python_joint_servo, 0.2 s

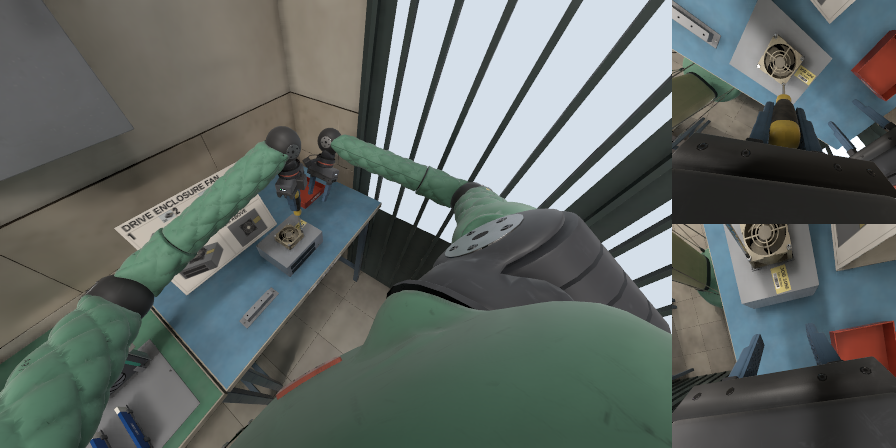R joints 26 55 -28 103 85 -94 -77, 684 -402 163, -12 41 -91, 96 28 0, 60. L joints 59 0 -69 98 59 -111 126, 610 -269 257, 0 -1 -100, 63 -77 0, 29. Torso joints 880. Base. Head -38 50. Camera 124 -55 774, 50 -39 -77, -62 -79 0
right.servo_j([0.460, 0.966, -0.487, 1.805, 1.479, -1.635, -1.337])
right.gripper.move(0.060)
left.servo_j([1.029, -0.004, -1.213, 1.715, 1.036, -1.943, 2.196])
left.gripper.move(0.029)
torso.move(0.880)
base.move(0.000, 0.000, 0.000)
head.move(-0.664, 0.872)

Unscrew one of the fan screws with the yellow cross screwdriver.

right.servo_j([0.459, 0.966, -0.487, 1.804, 1.478, -1.633, -1.339])
left.servo_j([1.038, 0.000, -1.222, 1.716, 1.046, -1.934, 2.203])
left.gripper.move(0.000)
torso.move(0.882)
